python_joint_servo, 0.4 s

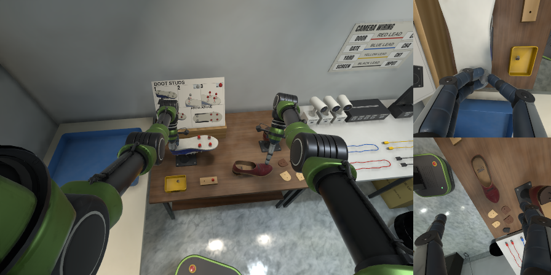R joints -9 61 14 6 -115 10, 672 -116 1065, 0 0 -100, 100 0 0, 126, tips 0 -75 146, 12 74 147, -12 74 147. L joints 14 46 28 1 -108 1, 631 354 962, 9 2 -100, -96 -26 -10, 4, tips 0 17 145, 12 -5 145, -12 -3 145. Torso joints 820. Base. Camera 107 21 1817, 58 17 -80, 28 -96 0
right.servo_j([-0.158, 1.067, 0.247, 0.111, -2.002, 0.168])
right.gripper.move(0.126)
right.move_thumb(0.000, -0.075, 0.146)
right.move_index(0.012, 0.074, 0.147)
right.move_middle(-0.012, 0.074, 0.147)
left.servo_j([0.243, 0.797, 0.487, 0.021, -1.882, 0.024])
left.gripper.move(0.004)
left.move_thumb(0.000, 0.017, 0.145)
left.move_index(0.012, -0.005, 0.145)
left.move_middle(-0.012, -0.003, 0.145)
torso.move(0.820)
base.move(0.000, 0.000, 0.000)

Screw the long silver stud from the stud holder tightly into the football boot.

right.servo_j([-0.158, 1.083, 0.214, 0.110, -1.986, 0.166])
left.servo_j([0.160, 0.652, 0.756, -0.509, -1.754, -0.985])
left.gripper.move(0.000)
left.move_thumb(0.000, 0.006, 0.141)
left.move_index(0.012, 0.002, 0.143)
left.move_middle(-0.012, 0.003, 0.142)
base.move(0.000, 0.000, -0.001)
